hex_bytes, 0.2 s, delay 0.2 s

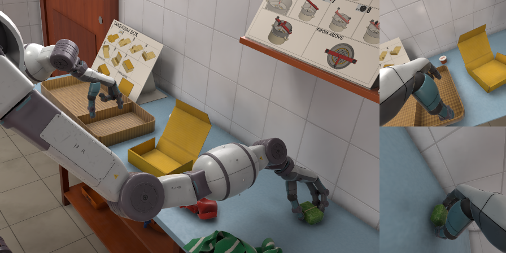R 453 868 1025, 32 83 -45, 85 -5 52, 54, tips 21 20 153, 30 94 155, 6 94 155. L -248 755 1391, 16 97 -17, -74 1 -67, 67, tips 21 2 153, 21 -118 155, 9 -54 93. Base. Camera 893, 4 50 86, 100 -8 0

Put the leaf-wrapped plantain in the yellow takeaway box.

800800800800800800B2A80C8AC7EE8007E27EE8007B57F38008008008008008006DC800800800800800800800800800800800800
